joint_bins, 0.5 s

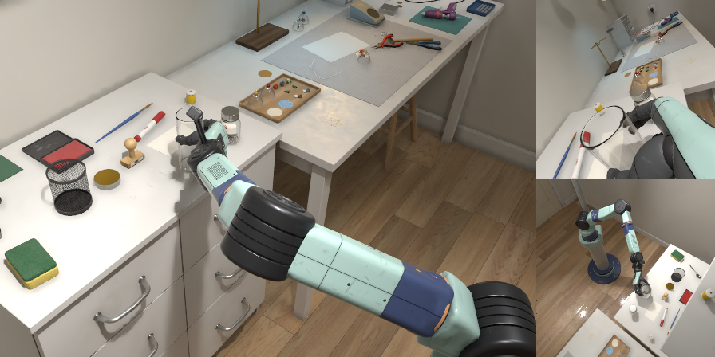R joints 105 -66 122 81 123 -10 13, 676 415 905, 71 56 -42, 62 -79 0, 57, tips 14 16 124, 23 89 128, 6 86 125, -10 43 56, -22 42 51. Camera -394 440 1662, 75 -15 -64, -16 -99 5

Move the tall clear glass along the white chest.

128 127 128 128 128 128 129 115 127 113 131 128 128 128 128 141 131 128 128 128 128 128 128
